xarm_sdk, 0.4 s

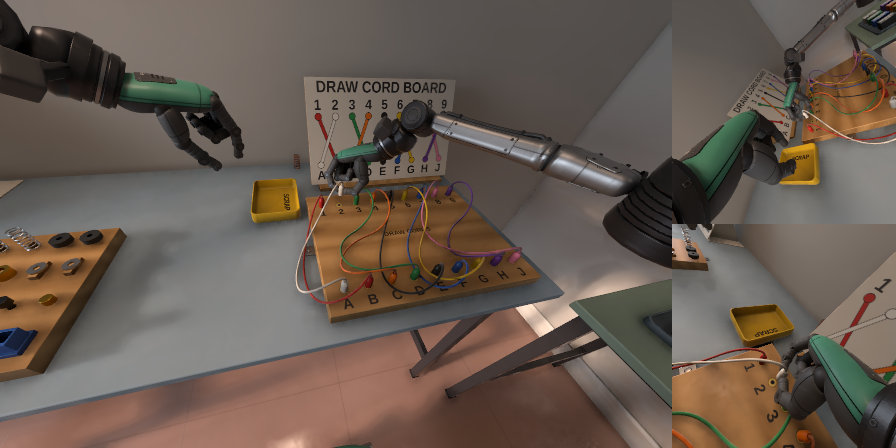R 638 -130 853, -18 25 -95, 76 65 3, 1, tips 16 34 107, 22 56 109, 6 45 63, -10 43 56, -22 42 51. L 580 83 984, 13 -28 -95, -37 88 -30, 12, tips 15 -28 124, 15 -66 125, 6 -43 74, -10 -40 66, -21 -39 59. Base. Camera 215 -18 1164, 71 -18 -69, -19 -98 6
right.set_servo_cartesian([638.0, -129.7, 853.1, 178.1, -17.9, 131.1])
right.set_gripper_position(12)
right.move_thumb(16.4, 33.9, 106.6)
right.move_index(21.8, 55.6, 109.4)
right.move_middle(6.5, 44.9, 62.9)
right.move_ring(-9.9, 42.8, 56.1)
right.move_little(-22.0, 42.1, 50.7)
left.set_servo_cartesian([579.9, 83.3, 984.2, -162.2, 0.5, -156.9])
left.set_gripper_position(103)
left.move_thumb(15.1, -27.9, 124.3)
left.move_index(15.1, -65.8, 125.4)
left.move_middle(6.3, -43.1, 73.6)
left.move_ring(-9.8, -40.2, 66.1)
left.move_little(-21.1, -39.3, 59.2)
base.move(0.0, 0.0, 0.0)

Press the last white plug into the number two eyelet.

right.set_servo_cartesian([634.3, -127.0, 850.8, 178.1, -16.0, 131.1])
right.set_gripper_position(0)
right.move_thumb(18.8, 45.5, 100.9)
right.move_index(20.7, 43.0, 101.5)
right.move_middle(6.5, 45.0, 62.8)
right.move_ring(-10.0, 43.0, 56.1)
right.move_little(-21.3, 41.3, 51.3)
left.set_servo_cartesian([580.0, 83.3, 984.0, -162.3, 0.5, -156.9])
left.set_gripper_position(104)
left.move_thumb(15.3, -28.0, 124.3)
left.move_index(14.9, -65.4, 125.3)
left.move_middle(6.1, -43.4, 73.4)
left.move_ring(-9.9, -40.8, 65.5)
left.move_little(-20.8, -39.4, 59.1)
